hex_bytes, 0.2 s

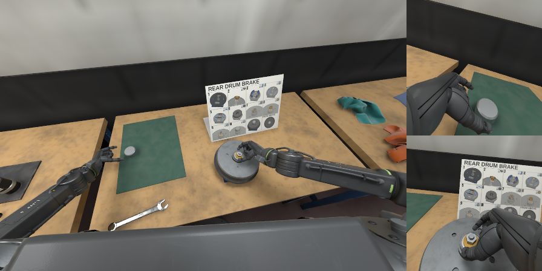R 160 527 278, -57 82 5, 6 -2 100, 26, tips 13 13 105, 12 66 105, 6 37 62, -8 34 55, -18 33 50. L -412 583 312, 61 58 54, 67 0 -74, 51, tips 12 4 104, 13 -83 105, 6 -37 62, -8 -34 56, -18 -33 50. Base. Head -3 54. Camera 651, 0 81 58, 100 0 0

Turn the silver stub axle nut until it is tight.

7F68077FD7A69A9885AE88008008008008008008008008008008008008008008008008008008008008005D6800800800800800800800800800800800800800800800800800800800800
